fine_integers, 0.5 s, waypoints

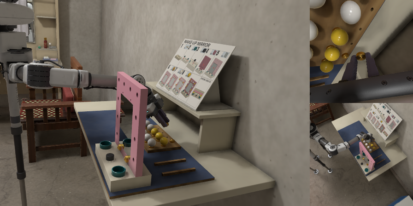R 937 -77 92, 62 11 -77, 27 90 35, 21. Base. Camera 909 -1170 501, -2 96 -28, 100 4 7
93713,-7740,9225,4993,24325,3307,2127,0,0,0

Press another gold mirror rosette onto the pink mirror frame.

81229,-12073,14380,10158,21589,7678,1338,-1,-8,1
